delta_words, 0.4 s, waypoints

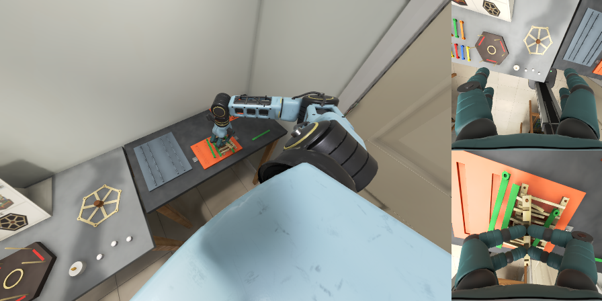R -14 589 438, 0 100 0, 66 0 76, 1, tips 19 -8 108, 19 9 108, -19 9 109, -19 -8 108. L -520 252 77, 0 100 0, 69 0 73, 112, tips 19 66 131, 19 -66 131, -19 -66 131, -19 66 131. Base. Head -47 57. Camera 1432, 0 84 55, 100 0 0

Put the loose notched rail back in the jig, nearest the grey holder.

R left 20 near 10 ccw 35 close 1t500502499i500496497m500496497r500504498 L right 0 tipaway 0 B500500500 E500500
